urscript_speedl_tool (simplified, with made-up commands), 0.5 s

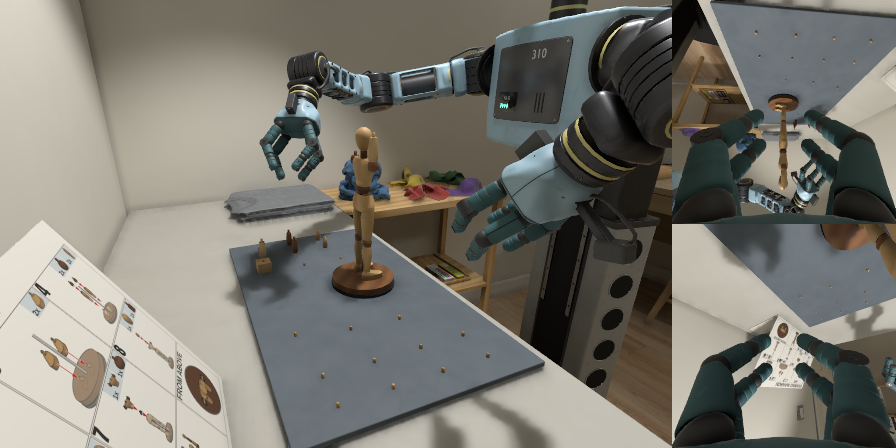R -88 127 659, -16 77 -62, 97 0 -25, 25, tips 18 -21 131, 19 21 131, -19 21 131, -19 -21 131. L 177 160 406, -29 74 61, -91 0 -43, 41, tips 18 28 131, 19 -29 131, -19 -28 131, -19 28 131. Base. Camera 1165, -1 34 94, 100 2 0

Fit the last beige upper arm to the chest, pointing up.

right: speedl(in_tool([0.185, -0.118, 0.038, 0.07, -0.31, 0.06]), a=5)
right: rq_move(197)
right: set_thumb([0.000, 0.000, 0.000])
right: set_index([0.000, 0.000, 0.000])
right: set_middle([0.000, 0.000, 0.000])
right: set_ring([0.000, 0.000, 0.000])
left: speedl(in_tool([0.000, 0.000, 0.000, 0.00, 0.00, 0.00]), a=5)
left: rq_move(162)
left: set_thumb([0.000, 0.000, 0.000])
left: set_index([0.000, 0.000, 0.000])
left: set_middle([0.000, 0.000, 0.000])
left: set_ring([0.000, 0.000, 0.000])
set_base([0.000, 0.000, 0.000])
